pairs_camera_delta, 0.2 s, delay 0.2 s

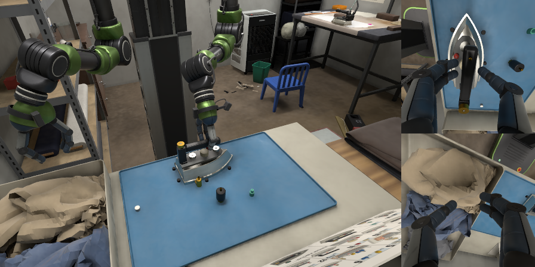R -385 48 632, 4 80 59, 68 -46 57, 41, tips 0 -30 145, 12 29 147, -12 29 146. L 23 25 805, 5 81 59, 33 54 -77, 35, tips 0 27 145, 12 -25 146, -12 -26 146. Base. Camera 1419, -4 -81 -59

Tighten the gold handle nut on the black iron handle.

R: position x=+0 y=+0 z=+0 grip=+1 thumb thumb_x=+0 thumb_y=+0 thumb_z=+0 index index_x=+0 index_y=+0 index_z=+0 middle middle_x=+0 middle_y=+0 middle_z=+0 | L: position x=+0 y=+1 z=+0 rotation rx=+0.0 ry=-0.1 rz=-0.1 grip=-20 thumb thumb_x=+0 thumb_y=-12 thumb_z=+0 index index_x=+0 index_y=+11 index_z=+0 middle middle_x=+0 middle_y=+11 middle_z=+0 | base forward=+0 left=+0 turn_left=+0.0
